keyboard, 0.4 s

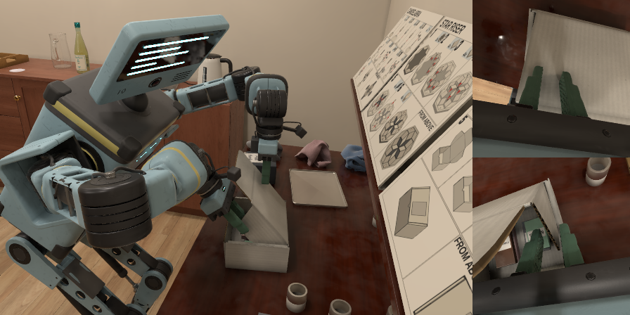R 38 540 756, 65 76 -7, -17 6 -98, 24. L 98 487 905, 0 100 0, -11 0 -99, 24. Base. Camera 669, 2 43 90, 100 -4 0

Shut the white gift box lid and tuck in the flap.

R> a3 r3 w1
